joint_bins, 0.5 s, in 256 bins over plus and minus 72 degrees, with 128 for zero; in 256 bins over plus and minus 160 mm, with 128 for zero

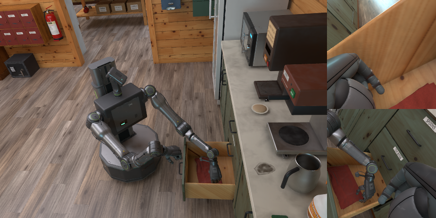R joints 68 7 77 55 -109 -40, 720 -4 663, 10 7 -99, 8 99 8, 17, tips 18 31 148, 18 80 149, 8 52 89, -12 48 78, -25 47 71. L joints 46 17 40 41 -59 -46, 810 280 226, -4 3 -100, -80 60 5, 21, tips 18 -29 148, 18 -82 149, 8 -52 88, -12 -48 79, -25 -47 71. Torso joints 250. Camera 1554 -623 1947, -64 44 -63, 63 77 -10

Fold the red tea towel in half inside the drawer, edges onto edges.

134 130 125 131 127 131 39 128 128 128 128 128 128 128 128 128 128 128 128 128 128 128 128 128 129 128 127 129 46 128 128 128 128 128 128 128 128 128 128 128 128 128 128 128 101
